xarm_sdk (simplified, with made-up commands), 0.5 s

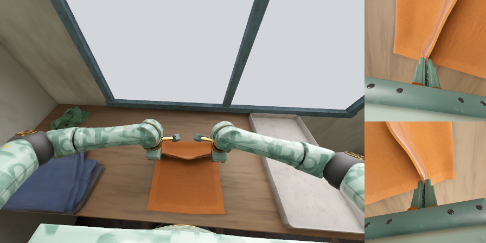R 420 -122 842, 20 0 -98, 98 -1 20, 3. L 415 123 844, 19 0 -98, -98 1 -19, 3. Base. Head 3 50. Camera 132 4 1402, 64 3 -77, 5 -100 0
right.set_servo_cartesian([419.8, -121.8, 842.4, 168.7, -0.1, 89.5])
right.set_gripper_position(22)
left.set_servo_cartesian([415.3, 123.1, 843.5, -168.9, -0.1, -90.4])
left.set_gripper_position(21)
base.move(0.0, 0.0, 0.0)
head.move(2.9, 49.9)

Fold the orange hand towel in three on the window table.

right.set_servo_cartesian([450.4, -125.1, 881.5, 163.7, 0.1, 89.5])
right.set_gripper_position(6)
left.set_servo_cartesian([438.8, 122.2, 880.3, -163.9, -0.4, -90.5])
left.set_gripper_position(0)
base.move(0.2, 0.0, 0.0)
